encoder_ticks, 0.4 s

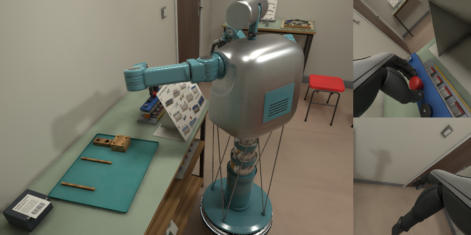R joints 48 18 -23 116 20 -112 30, 515 -181 242, 0 0 -100, 100 0 0, 96, tips 15 -12 123, 21 106 124, 4 106 125. L joints 89 73 -100 105 96 -40 -21, 469 316 136, -1 1 -100, -69 72 1, 36, tips 15 -21 125, 24 -72 125, 7 -73 125. Torso joints 347. Base. Camera -795 865 898, 72 -40 -57, -50 -86 -3
2593,2249,1791,3363,2275,771,2390,96,15,-12,123,21,106,124,4,106,125,3056,2879,915,3240,3143,1592,1812,36,15,-21,125,24,-72,125,7,-73,125,347,0,0,2048

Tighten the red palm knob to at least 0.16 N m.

2593,2249,1791,3362,2275,771,2390,96,15,-12,123,21,106,124,4,106,125,3060,2891,908,3269,3073,1610,1922,36,15,-21,124,24,-72,125,7,-73,125,347,0,0,2048
